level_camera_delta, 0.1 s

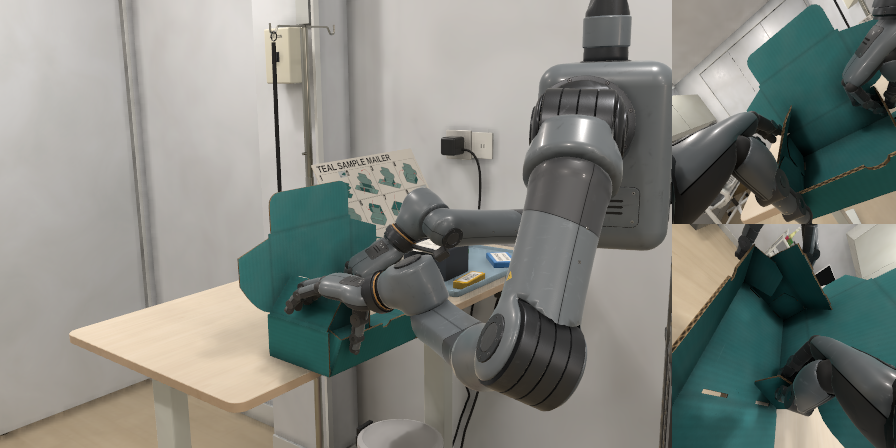R 40 457 1378, -15 94 31, -91 -2 -40, 0, tips 15 39 122, 24 52 124, 6 52 123, -13 51 119. L -26 421 1181, -37 85 38, 71 52 -48, 96, tips 17 13 122, 29 -107 123, 6 -107 125, -18 -107 121. Base. Camera 1392, -1 21 98, 100 3 0

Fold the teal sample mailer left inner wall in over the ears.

R502512500499500498500t507532483i498478488m500492496r500498499 L499502503499500500499t500500500i500500500m500500500r500501500 B500500500
